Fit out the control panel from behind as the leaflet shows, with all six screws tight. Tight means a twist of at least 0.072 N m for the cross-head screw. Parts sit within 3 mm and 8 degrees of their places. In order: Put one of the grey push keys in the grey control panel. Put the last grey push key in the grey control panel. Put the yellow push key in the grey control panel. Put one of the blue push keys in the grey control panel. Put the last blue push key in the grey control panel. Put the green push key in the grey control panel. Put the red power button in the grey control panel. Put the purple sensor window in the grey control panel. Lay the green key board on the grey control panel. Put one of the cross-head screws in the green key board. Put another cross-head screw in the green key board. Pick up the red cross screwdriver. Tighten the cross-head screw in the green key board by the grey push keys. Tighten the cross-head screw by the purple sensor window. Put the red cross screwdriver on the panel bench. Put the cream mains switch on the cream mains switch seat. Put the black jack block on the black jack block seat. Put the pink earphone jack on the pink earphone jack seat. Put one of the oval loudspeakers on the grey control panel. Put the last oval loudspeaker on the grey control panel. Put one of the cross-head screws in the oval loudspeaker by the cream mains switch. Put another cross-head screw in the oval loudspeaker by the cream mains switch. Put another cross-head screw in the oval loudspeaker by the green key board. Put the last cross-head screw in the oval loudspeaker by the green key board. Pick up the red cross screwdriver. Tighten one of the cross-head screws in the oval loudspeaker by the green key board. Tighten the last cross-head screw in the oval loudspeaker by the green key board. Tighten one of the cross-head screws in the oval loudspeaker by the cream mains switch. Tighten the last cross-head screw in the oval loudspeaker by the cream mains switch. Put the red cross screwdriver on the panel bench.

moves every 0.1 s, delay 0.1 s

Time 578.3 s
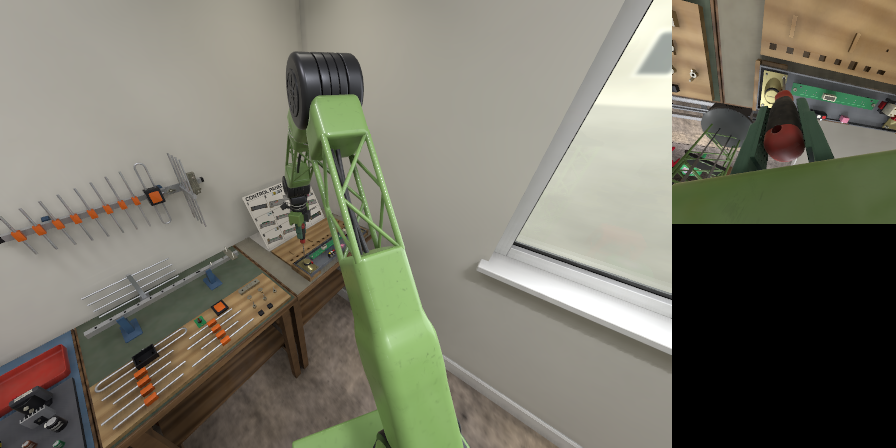C534 R459654445501600500533500594032e490509370

R500503499500526500500
R500503501499526500500
R500504501499526500500
R501504499500526501500
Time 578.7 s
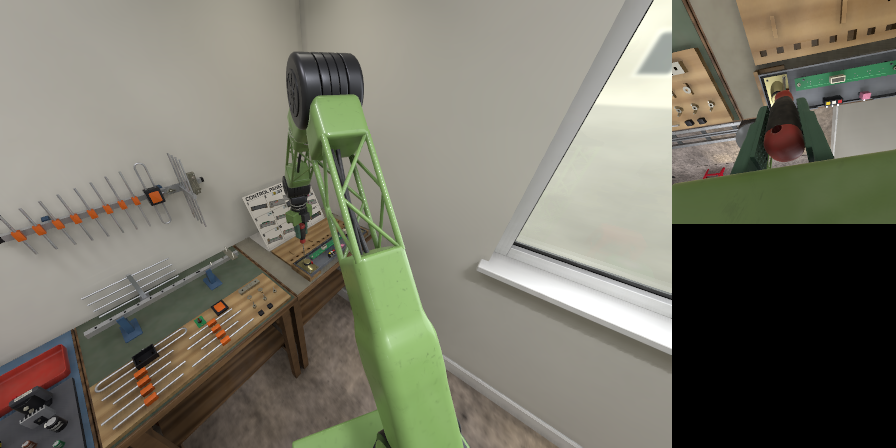C534 R459654445501600499567500574032e490509370

R500503499500526500500
R500504499500526500500
R500504499500527500500
R499504499500527500500
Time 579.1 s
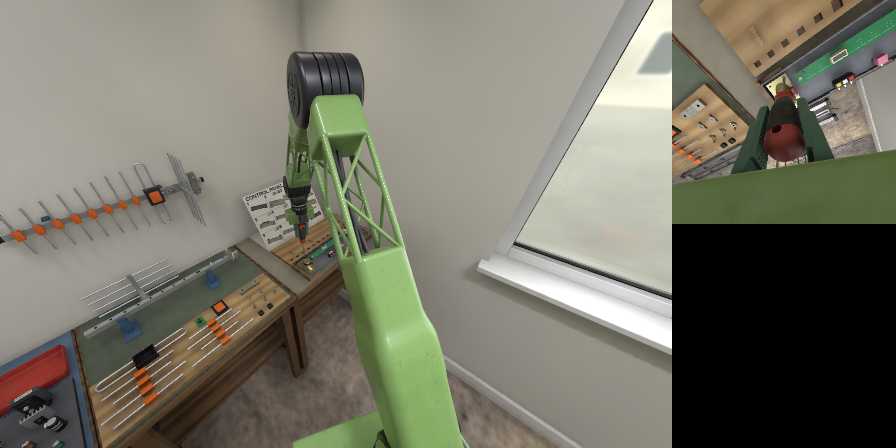C534 R459654445500600500591500542032e490508370

R500504501499526500500
R499504501499526500500
R499504499500526500500
R500503498501526500500
